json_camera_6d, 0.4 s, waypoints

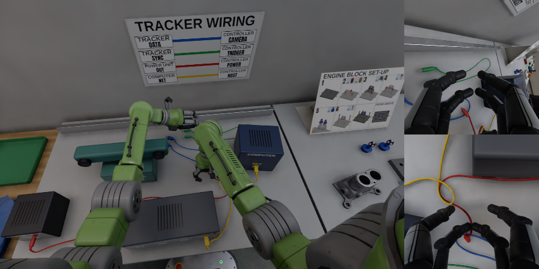R 25 162 809, 2 65 76, -98 16 -10, 59, tips 18 -38 147, 18 38 147, -18 6 144, -18 -8 144. L -40 -55 865, 68 6 73, 72 -23 -65, 20, tips 18 18 146, 18 -18 147, -18 -3 144, -18 15 146. Base. Head -6 55. Camera 1671, 0 -57 -82
{"right": {"position": [0.025, 0.162, 0.809], "rotation": [0.188, 0.742, -0.644, -0.982, 0.158, -0.105], "gripper": 0.059, "thumb": [0.018, -0.038, 0.147], "index": [0.018, 0.038, 0.147], "middle": [-0.018, 0.006, 0.144], "ring": [-0.018, -0.008, 0.144]}, "left": {"position": [-0.040, -0.055, 0.865], "rotation": [-0.130, -0.970, 0.206, 0.724, -0.235, -0.648], "gripper": 0.020, "thumb": [0.018, 0.018, 0.146], "index": [0.018, -0.018, 0.147], "middle": [-0.018, -0.003, 0.144], "ring": [-0.018, 0.015, 0.146]}, "base": [0.000, 0.000, 0.000], "head": [-0.106, 0.958]}

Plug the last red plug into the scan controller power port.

{"right": {"position": [-0.021, 0.184, 0.812], "rotation": [-0.048, 0.756, -0.653, -0.999, -0.039, 0.028], "gripper": 0.060, "thumb": [0.018, -0.038, 0.147], "index": [0.018, 0.038, 0.147], "middle": [-0.018, -0.007, 0.137], "ring": [-0.018, 0.005, 0.137]}, "left": {"position": [-0.040, -0.055, 0.866], "rotation": [-0.131, -0.970, 0.206, 0.725, -0.235, -0.648], "gripper": 0.020, "thumb": [0.018, 0.018, 0.146], "index": [0.018, -0.017, 0.147], "middle": [-0.017, -0.003, 0.144], "ring": [-0.019, 0.014, 0.146]}, "base": [0.000, 0.000, 0.000], "head": [-0.106, 0.957]}
